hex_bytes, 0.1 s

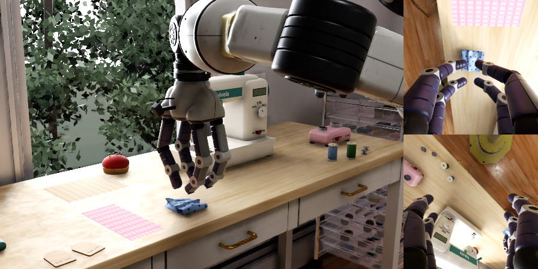R 341 193 1443, 0 100 0, -3 0 -100, 202, tips 29 -117 235, 29 116 235, -29 116 235, -29 -116 235. L -22 380 1153, 0 100 0, -69 0 73, 20, tips 29 23 235, 29 -23 235, -29 -23 235, -29 23 235. Camera 1209, 0 23 97, 100 0 0

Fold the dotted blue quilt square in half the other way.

8008008008008008000008008008008008008008008008008008008008427F782D7537EA855F2B8007DA7F38008337E68008337E68007CD7E6
